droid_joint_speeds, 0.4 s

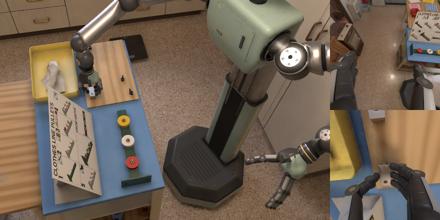R joints 57 45 -74 59 -71 -15 -61, 555 -402 49, -2 0 -100, -94 35 2, 23, tips 0 -21 145, 23 19 146, 0 19 147, -23 19 147. L joints 49 139 -61 138 -18 14 -173, 393 474 467, 72 -15 -68, -27 -96 -8, 126, tips 0 76 145, 23 -74 147, 0 -74 147, -23 -74 147. Torso joints 942. Base. Camera 912 602 1431, -36 -43 -83, -82 56 7

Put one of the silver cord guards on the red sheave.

[0.02, 0.04, 0.02, 0.07, -0.05, -0.01, 0.04, 0.94, 0.000, 0.000, 0.000, 0.000, 0.000, 0.000, 0.000, 0.000, 0.000, 0.000, 0.000, 0.000, 0.00, 0.00, 0.00, 0.00, 0.00, 0.00, 0.00, 0.00, 0.000, 0.000, 0.000, 0.000, 0.000, 0.000, 0.000, 0.000, 0.000, 0.000, 0.000, 0.000, 0.000, 0.000, 0.000, 0.000]
